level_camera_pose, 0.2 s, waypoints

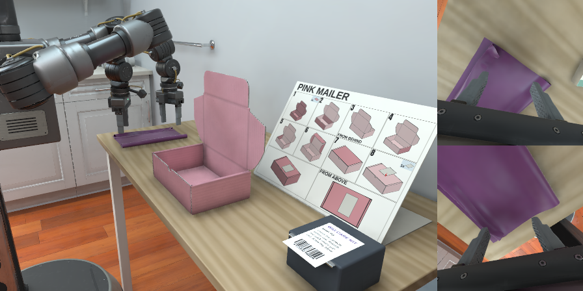R -360 368 1245, -3 100 4, 4 4 -100, 72. L -192 370 1333, 1 100 -5, 79 -4 -61, 73. Base. Camera 425, 0 34 94, 100 0 0
R410592561497600504504504400072 L452592583501600495579496439073 B500500500

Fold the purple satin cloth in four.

R411591558496600505490505401066 L454591581503600494588495452066
